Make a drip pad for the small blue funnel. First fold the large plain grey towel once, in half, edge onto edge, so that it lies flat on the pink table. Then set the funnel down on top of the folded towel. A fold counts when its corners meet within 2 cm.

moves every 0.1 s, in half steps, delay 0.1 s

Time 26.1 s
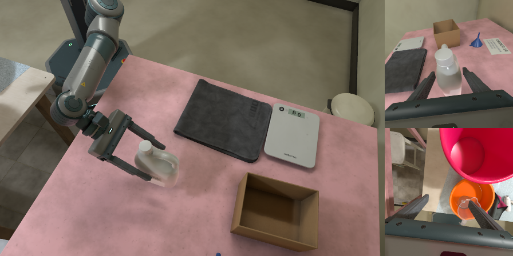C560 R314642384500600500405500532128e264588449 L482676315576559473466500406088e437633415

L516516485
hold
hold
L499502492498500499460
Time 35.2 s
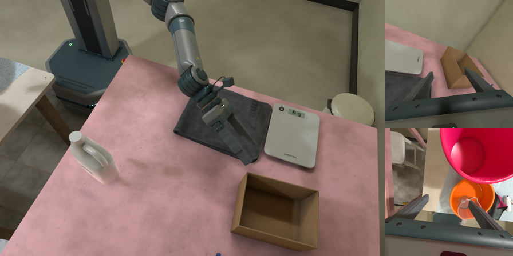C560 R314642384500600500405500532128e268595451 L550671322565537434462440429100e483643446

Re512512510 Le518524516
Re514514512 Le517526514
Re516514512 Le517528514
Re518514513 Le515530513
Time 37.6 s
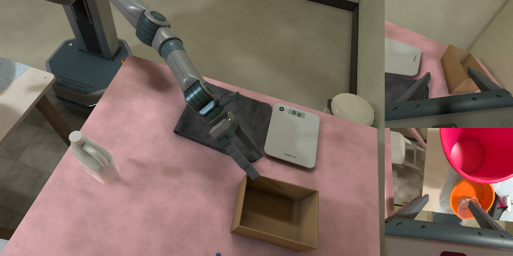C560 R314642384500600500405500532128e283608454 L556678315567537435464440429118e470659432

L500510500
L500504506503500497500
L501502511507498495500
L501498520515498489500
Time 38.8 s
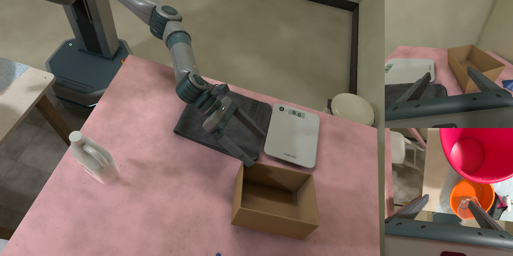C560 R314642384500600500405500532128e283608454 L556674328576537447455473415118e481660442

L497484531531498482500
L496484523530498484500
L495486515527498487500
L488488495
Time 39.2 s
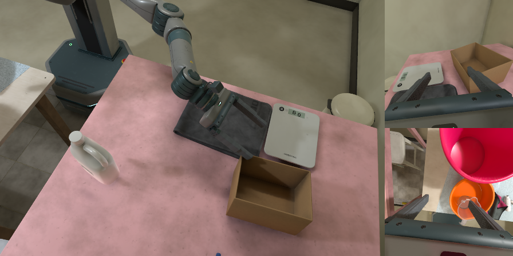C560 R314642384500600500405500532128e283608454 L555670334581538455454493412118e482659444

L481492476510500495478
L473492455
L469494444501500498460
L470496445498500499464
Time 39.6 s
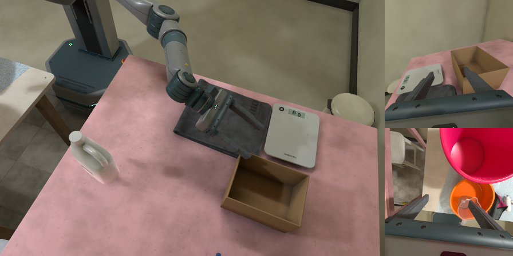C560 R314642384500600500405500532128e283608454 L552669330582538457454500411082e478658439

L474498454
L484500470
hold
hold
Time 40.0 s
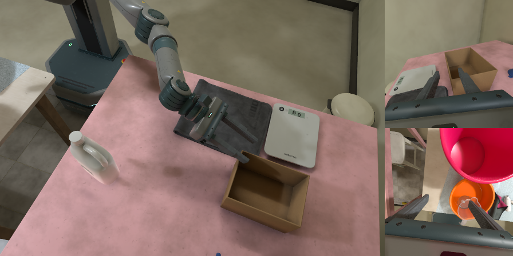C560 R314642384500600500405500532128e283608454 L549668323582538457454499411060e469656431

hold
L503506484503500503474
L507508474505502507460
L506512471503502505460
L508514478500502503481
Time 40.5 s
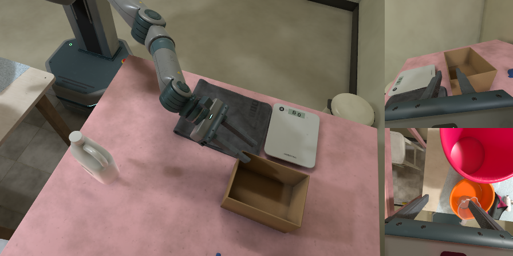C560 R314642384500600500405500532128e282608454 L549669322581539457454500411031e465654427

L509514487500500500500
L506512490
hold
hold
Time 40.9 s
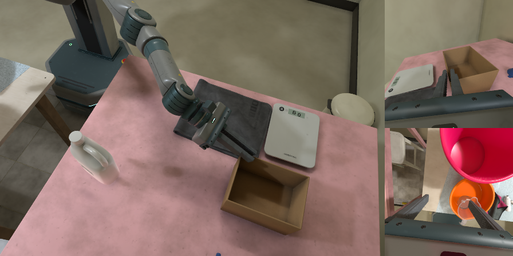C560 R314642384500600500405500532128e283608454 L550670320581541457453499412012e459651423

hold
L502506491500500500489
hold
hold
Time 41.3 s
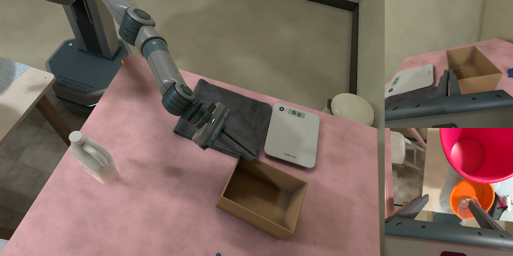C560 R314642384500600500405500532128e283608454 L550670320581540457453499412004e458651423

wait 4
L502504494
L502498494
L503490497
L501480498
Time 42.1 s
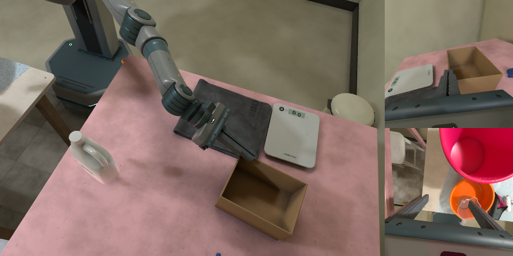C560 R314642384500600500405500532128e283608454 L550670320580540457453499412003e459651423

L497470500
L496466502500500500500
L493470502
L494476500
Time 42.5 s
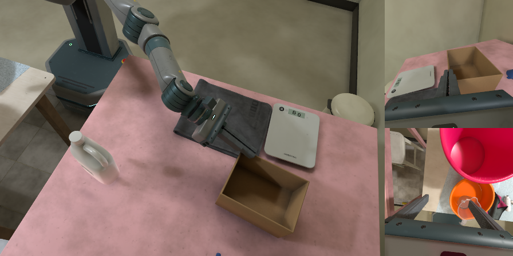C560 R314642384500600500405500532128e283608454 L550666321580541457453500412003e462651425

hold
hold
L500498494
hold
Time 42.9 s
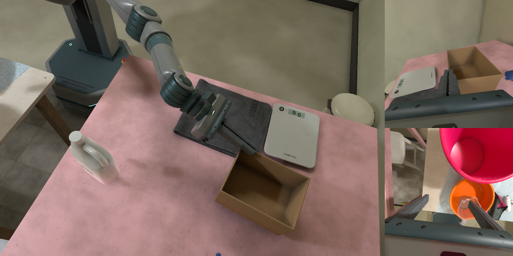C560 R314642384500600500405500532128e282608454 L549663321580541457453500412003e463650426

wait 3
L500500494
hold
hold
L496498489493498502500
L493496483483498507500
L488492474473498513500
L485492468465496520500
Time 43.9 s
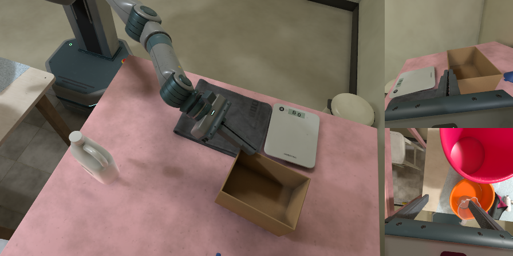C560 R314642384500600500405500532128e283608454 L548663321580541456454496412003e463650426

L482490466460496521500
L479490463459496523500
L479488463458496524500
L479490463459498526500
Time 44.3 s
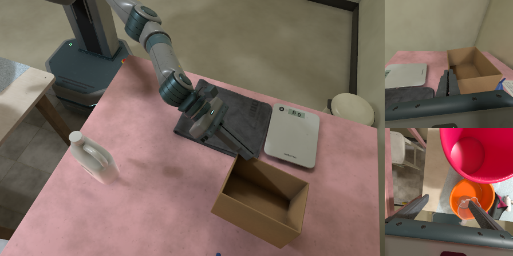C560 R314642384500600500405500532128e282608454 L546661316576540449457472414003e463650426

L475490462459498526500
L475490462461498527500
L475490462460498528500
L472488462461498530500
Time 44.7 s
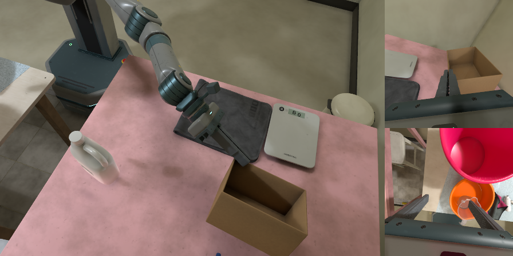C560 R314642384500600500405500532128e282608454 L541659310570538440466443425003e463651426

L472490462461500530500
L472490462463500531500
L469490463463500531500
L467490461464500532500
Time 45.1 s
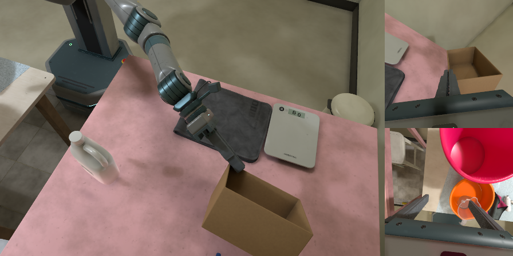C560 R314642384500600500405500532128e282608454 L537657305565536433477425438003e462652425

L463490460466502534500
L463490460466502534500
L462488462466502534500
L460488463467502535500
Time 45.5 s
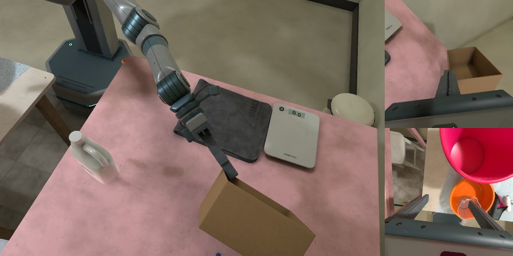C560 R314642384500600500405500532128e282608454 L531655299557533425495410457003e461652424

L459486465467504535500
L458486463469504536500
L458486463469504536500
L456488465470504538500
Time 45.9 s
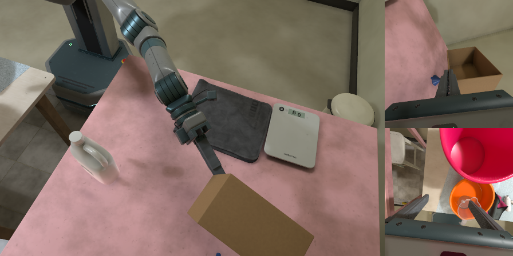C560 R314642384500600500405500532128e282608454 L525653294550529419512405473003e460653424

L457488468472504539500
L460488470473504540500
L461486472473504540500
L460488473475506542500
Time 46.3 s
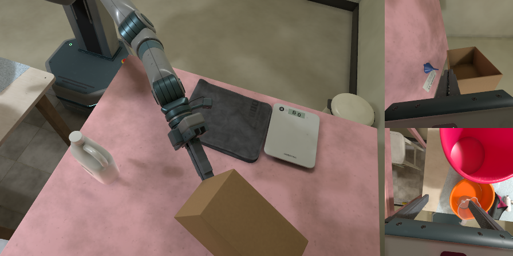C560 R314642384500600500405500532128e282608454 L517651289542526413533406488003e458654423

L458492472475506542500
L460494473478506541500
L460498473478506541500
L460500476479506543500
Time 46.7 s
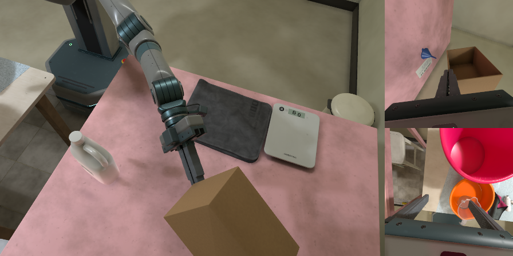C560 R314642384500600500405500532128e282608454 L510649285532522408558418501003e456655421

L461504477481506544500
L461504477481506544500
L461504477482506542500
L463506479482506542500
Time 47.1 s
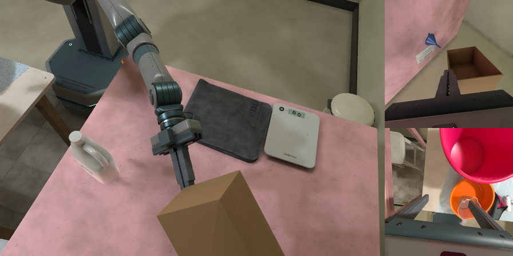C560 R314642384500600500405500532128e282608454 L503649282524518404577436507003e454657421

L467506480483506544500
L469508481482506545500
L470510480482504545500
L470514480481504544500
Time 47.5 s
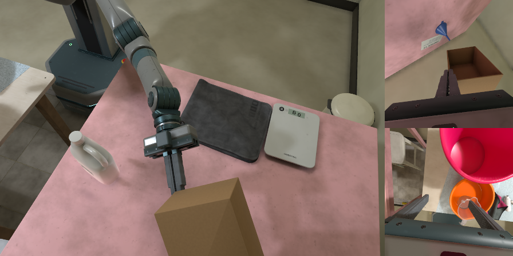C560 R314642384500600500405500532128e282608454 L498650280517514402589456510003e453659420

L471522478481504544500
L473526479480504541500
L477528480481504537500
L483528483485502529500
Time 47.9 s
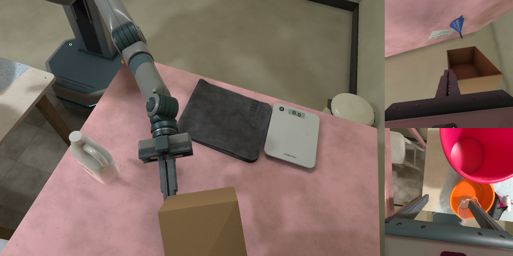C560 R314642384500600500405500532128e282608454 L493653277512507401598482511003e451662419

L491522487489502522500
L492518488493500515500
L496512489495500509500
hold
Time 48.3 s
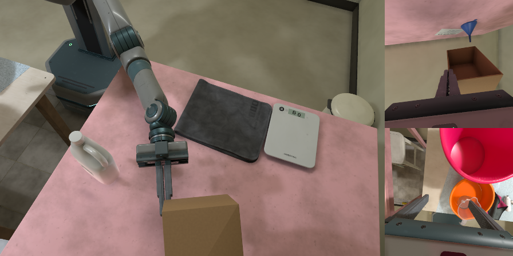C560 R314642384500600500405500532128e282608454 L491657276511501401599498511003e449666418

hold
hold
hold
L501508493501500498500
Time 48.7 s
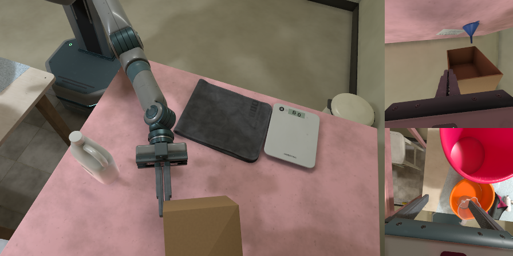C560 R314642384500600500405500532128e282608454 L490657276511500401599501511003e448666418

L502518491
L502532491504500498500
L502542491506500500500
L501548493506500500500
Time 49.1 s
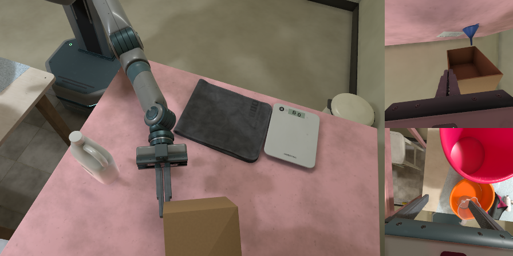C560 R314642384500600500405500532128e282608454 L490660276511502401599500511003e448666418

L501548493506500500500
L502544494506500500500
L502534494506500500500
L502524494506500500500
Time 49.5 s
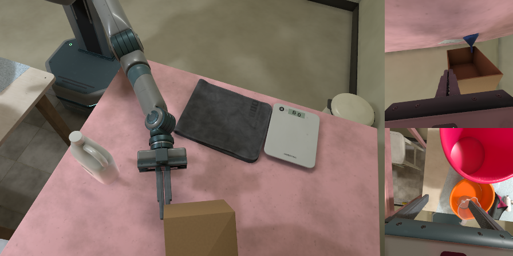C560 R314642384500600500405500532128e282608454 L490668276511506401599500511003e448669419

L501514493506500500500
L500506494506500500500
L500500494506500500500
L500496497507500501500
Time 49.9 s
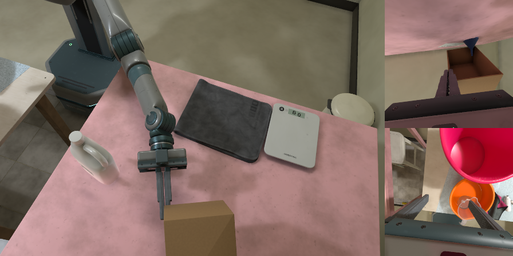C560 R314642384500600500405500532128e282608454 L490670276511509401599500511003e448669419

L498492496507500501500e524502512
L496488499510500501500
L494486500513500500500
L495482503516500500500
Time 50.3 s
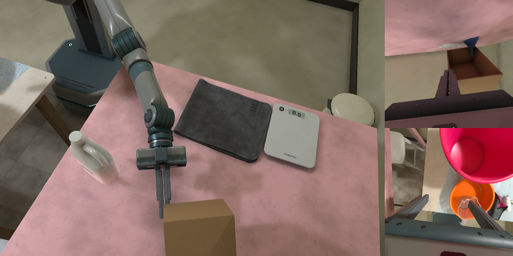C560 R314642384500600500405500532128e283608454 L490668277511515402599500511003e450669420

L493480505516500500500
L491480508516498500500
L490482512517498502500
L488480516519496503500
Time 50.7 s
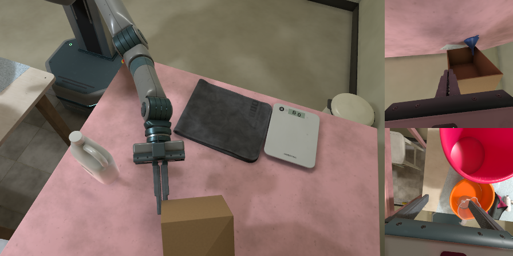C560 R314642384500600500405500532128e283608454 L488665279511524404599500511003e452666420

L489478522520496501500
L486480528520494501500
L485482529518496500500
L483484532517496502500
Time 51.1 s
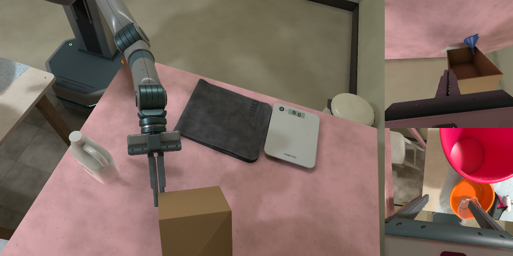C560 R314642384500600500405500532128e283608454 L486661283513536408599500514003e453665421

L481484534517496502500
L482484540516494503500
L482486542514494502500
L482490542514496502500
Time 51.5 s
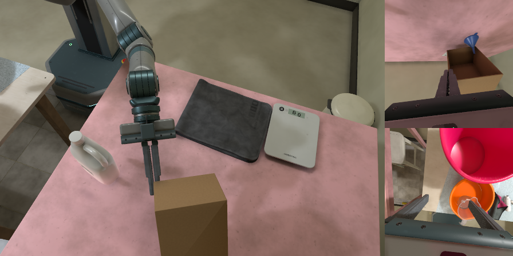C560 R314642384500600500405500532128e283608454 L484658290515545412598500517003e455665422

L481490544513496500500
L481492544511496502500
L481494544510494501500
L483494544509496502500
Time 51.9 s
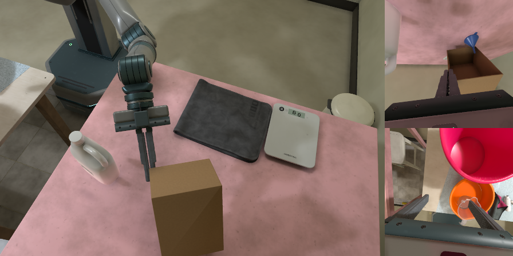C560 R314642384500600500405500532128e283608454 L481656298517551416598500520003e458666424

L482496542507496501500
L484496539507496501500
L487496534507496501500
L489498525
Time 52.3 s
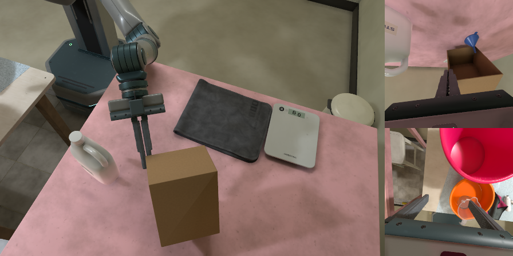C560 R314642384500600500405500532128e283608454 L478655306519555419597500523003e461669426

L491498519504498501500
L492500512
hold
L496500499
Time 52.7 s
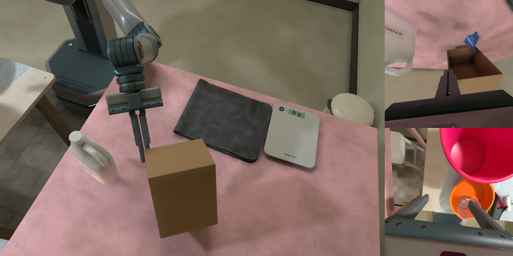C560 R314642384500600500405500532128e283608454 L477655309520558421597500524003e463669427

hold
hold
L509492481494500498500
L523482464488498495500
L544472443482498490500
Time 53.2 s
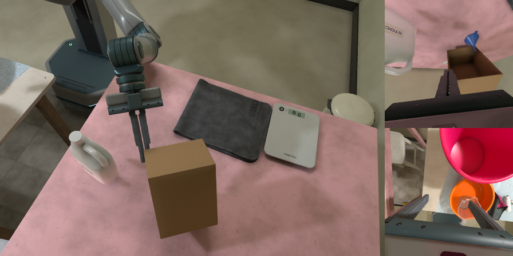C560 R314642384500600500405500532128e283608454 L477654308520557420597500524003e462669427

L562466432480498483500
L573468434482502472500
L575474443489504461500
L571482458495508454500
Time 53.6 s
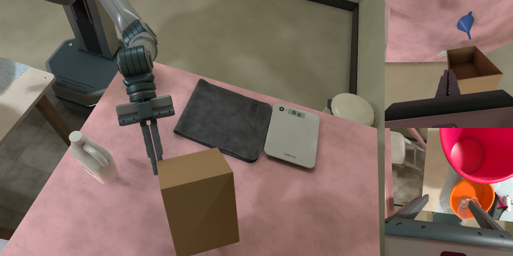C560 R314642384500600500405500532128e283608454 L488649298525546415597492524003e459664424

L564488468501510450500
L559490477503510450500
L556494485508508451500
L552498489511508451500
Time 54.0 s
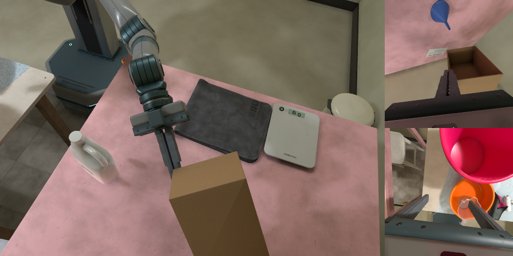C560 R314642384500600500405500532128e283608454 L499646293532539413592466519003e459659423

L551502493513508451500
L551506499516506453500
L553510503519504453500
L553510509521504455500
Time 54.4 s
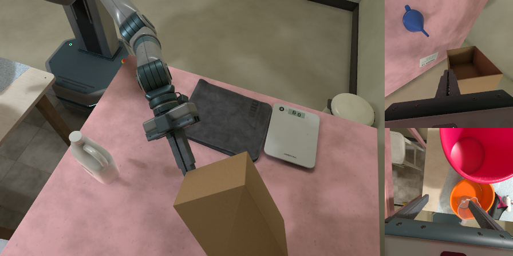C560 R314642384500600500405500532128e283608454 L509647293540536416578438510003e459654423

L555512513521504455500
L555512516522502456500
L555514516524500457500
L552512516527500457500
